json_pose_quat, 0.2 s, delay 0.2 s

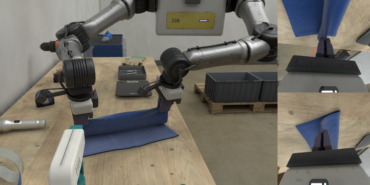R 559 -384 82, -30 -12 -94, -87 -36 33, 4. L 445 -130 80, -30 -13 -95, -87 -36 33, 4. Base. Camera 1200 -192 416, -93 -3 -35, -3 100 0
{"right": {"position": [0.559, -0.384, 0.082], "rotation": [0.137, 0.820, -0.547, -0.093], "gripper": 0.004}, "left": {"position": [0.445, -0.130, 0.080], "rotation": [0.138, 0.820, -0.548, -0.091], "gripper": 0.004}, "base": [0.000, 0.000, 0.000]}

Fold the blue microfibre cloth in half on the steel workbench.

{"right": {"position": [0.579, -0.376, 0.035], "rotation": [0.145, 0.819, -0.547, -0.094], "gripper": 0.000}, "left": {"position": [0.464, -0.122, 0.036], "rotation": [0.143, 0.819, -0.547, -0.093], "gripper": 0.000}}
